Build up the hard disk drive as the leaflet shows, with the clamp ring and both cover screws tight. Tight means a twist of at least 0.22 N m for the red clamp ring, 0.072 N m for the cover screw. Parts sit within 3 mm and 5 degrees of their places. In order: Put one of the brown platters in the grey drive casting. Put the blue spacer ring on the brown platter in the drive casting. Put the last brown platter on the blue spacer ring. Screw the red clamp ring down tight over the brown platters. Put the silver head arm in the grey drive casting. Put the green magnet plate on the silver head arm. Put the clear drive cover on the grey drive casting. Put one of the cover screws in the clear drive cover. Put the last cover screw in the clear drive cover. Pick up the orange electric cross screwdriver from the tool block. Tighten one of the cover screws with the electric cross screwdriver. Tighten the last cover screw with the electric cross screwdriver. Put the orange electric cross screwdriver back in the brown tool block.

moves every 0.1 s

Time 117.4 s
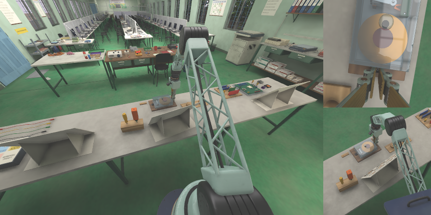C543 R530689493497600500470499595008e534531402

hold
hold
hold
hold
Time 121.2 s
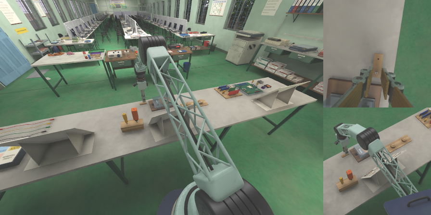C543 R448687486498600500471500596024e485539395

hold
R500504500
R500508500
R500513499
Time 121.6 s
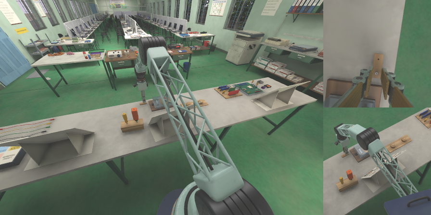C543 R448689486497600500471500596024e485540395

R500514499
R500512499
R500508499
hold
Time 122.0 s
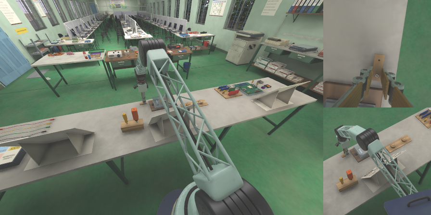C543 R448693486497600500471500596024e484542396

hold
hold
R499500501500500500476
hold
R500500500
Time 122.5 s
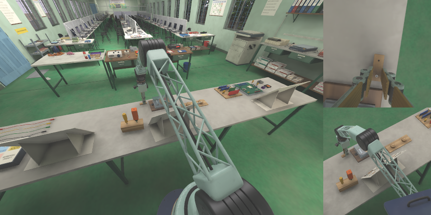C543 R448693486497600500471500596023e484543396

hold
hold
hold
R500499500
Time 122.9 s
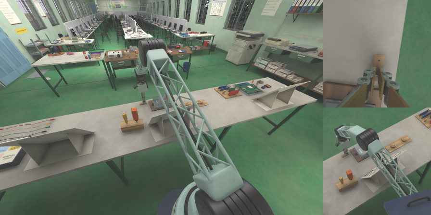C543 R448693486497600500471500596008e484542396

R500493500
R503485499
R515478493
R529478486
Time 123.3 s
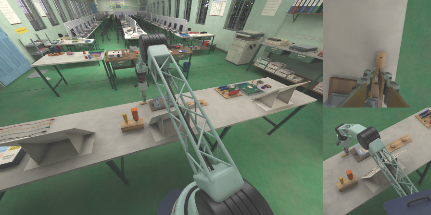C543 R452687484498600501471499596008e486537395

R539482482
R542490481
R538499484
R529505487
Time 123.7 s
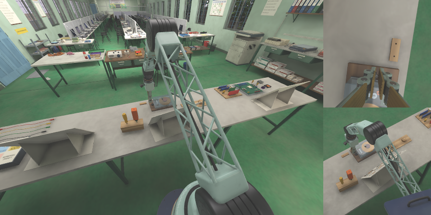C543 R468683477496600501471498596008e496523391

R516509494
R505511497
R499508500
R499503500
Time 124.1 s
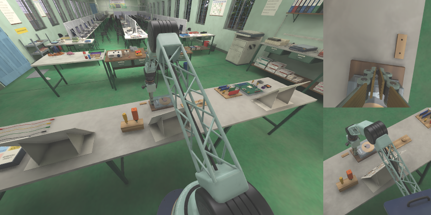C543 R471687475497600499471500596008e497525392

hold
hold
hold
R500501500
R500503501
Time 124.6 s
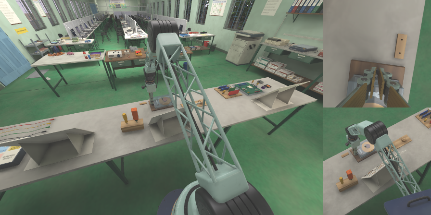C543 R471687475497600500471500596008e497525392

R500505501
R500506500
R500506500
R500506500
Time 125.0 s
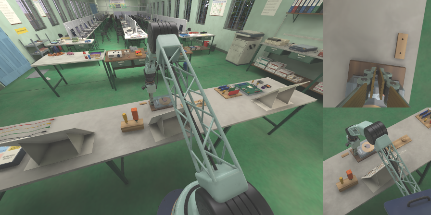C543 R471689476497600500471500596008e497526393

R500504500
R500500500
hold
hold
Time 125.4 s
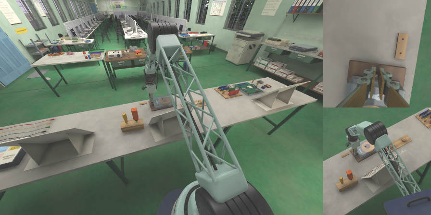C543 R471689475497600500471500596008e497526393

hold
hold
hold
R500500500500500500540
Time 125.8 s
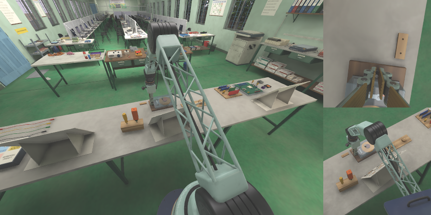C543 R471689475497600500471500596008e497526393

R500500500500500500540
R500500500500500500540
R500500500500500500540
R500500500500500500536
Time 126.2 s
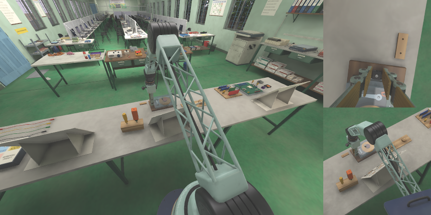C543 R471689475497600500471500596038e497526393

hold
hold
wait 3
R500498500
R500490500
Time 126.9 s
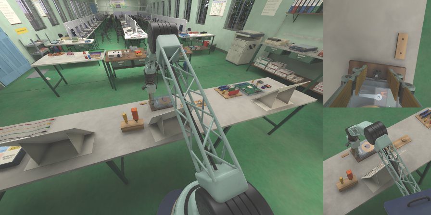C543 R471689475497600500471500596060e497526393

R499479499
R499463498500503500500
R497452494500508500500
R494449484500516500500
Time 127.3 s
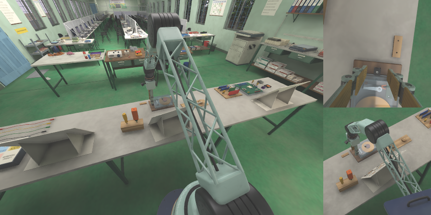C543 R470676474497600501476499597060e498517388

R489453472499522500500
R486461461498526499500
R484467454498529499500
R483471452498531500500
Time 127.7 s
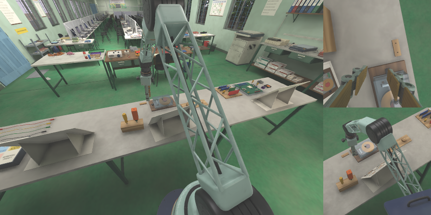C543 R464659460497600502512498599060e496500374

R483471453498532500500
R483471453498533500500
R482471452497533500500
R483470452497533500500
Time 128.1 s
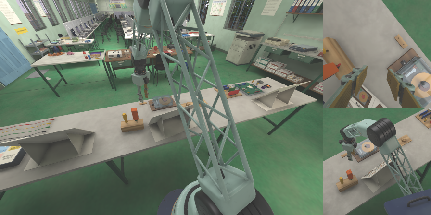C543 R456646440498600504556498583060e494485359

R483471452497533500500
R482471451497532500500
R482471452497530500500
R483473453497527500500
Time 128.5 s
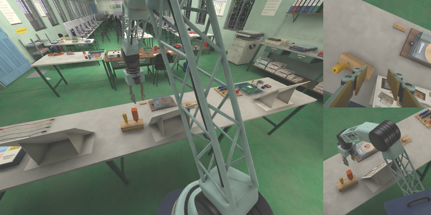C543 R448634420499600505587499549060e492473342

R485479456497523500500
R487491463498517500500
R490503473498512500500
R494511484497508500500
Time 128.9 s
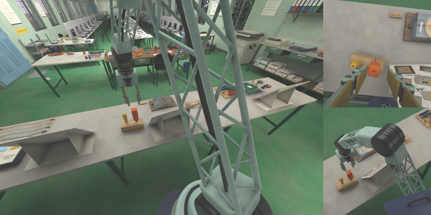C543 R442629405500600505597499524060e491466331

R498512494497504500500
R500508499
hold
hold
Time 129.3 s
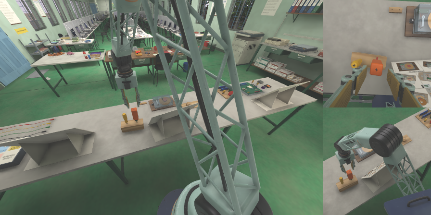C543 R442632404500600503598499520060e490468333

R500505499
R499512499
R499522498500501500500
R499528499
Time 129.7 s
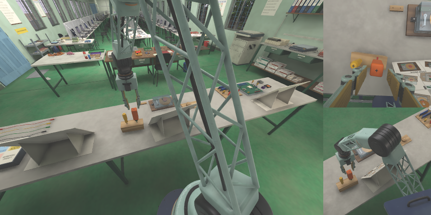C543 R442637403500600502598499520060e488470335

R499532499
R499532501
R500530499
R499526499
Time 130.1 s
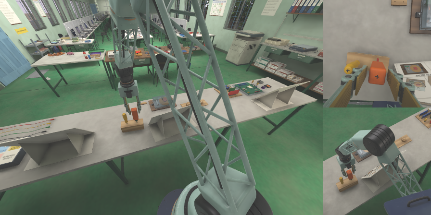C543 R441650403501600502598499520060e484476341

R499518499
R499510500
R500504500
hold
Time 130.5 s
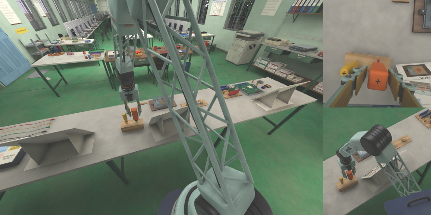C543 R441656403500600502598499520060e482479344

hold
hold
R500500500500500500460
R500500500500500500460
R500500500500500500460
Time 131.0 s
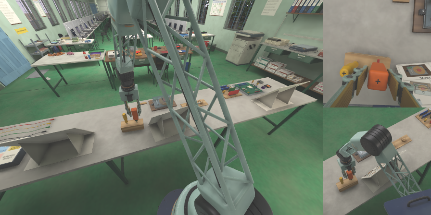C543 R441656403500600502598499520050e482479344

R500500500500500500460
R500500500500500500460
R500500500500500500490
R500495500500500500490
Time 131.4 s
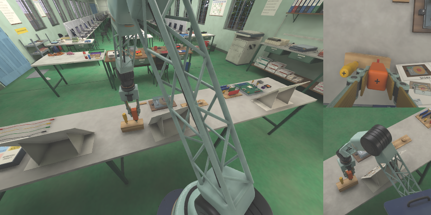C543 R441656403500600502598499520041e482479344

R500487500500500500490
R500474500
R500462501
R500459502
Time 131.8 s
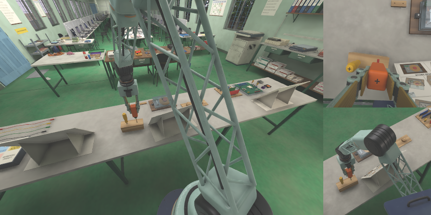C543 R441644403500600503598500520041e485474339

R501466505
R506479516
R513489532
R519497545
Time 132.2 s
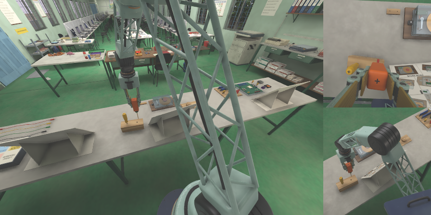C543 R445636412500600502598499520041e489471338

R521502551
R521504552
R520506553
R520507554
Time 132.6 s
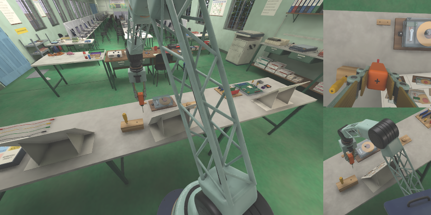C543 R453638433500600500598500520041e494479351

R519507554
R520506554
R521506553
R521506554
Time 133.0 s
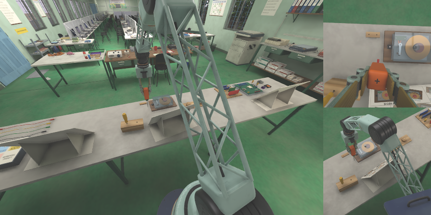C543 R462641456500600500598500520041e498490365

R521507554
R519508548
R515510539
R510511527
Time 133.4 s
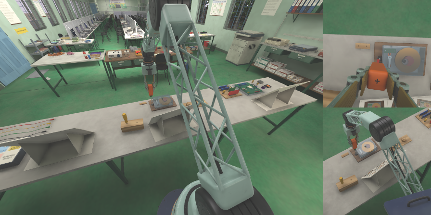C543 R470644474500600500598500520041e502502378

R505511513
R501508504
hold
hold
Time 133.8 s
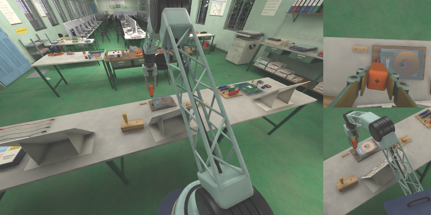C543 R471648476500600503598499520041e502504380

hold
hold
R499501500
R499503500
R500506500
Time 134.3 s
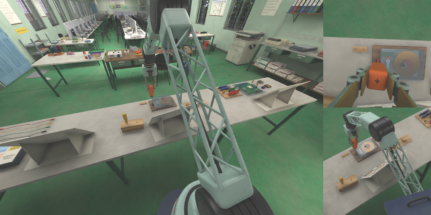C543 R470649476500600502598499520041e502504380

R500507500
R500508500
R499507499
R500507499
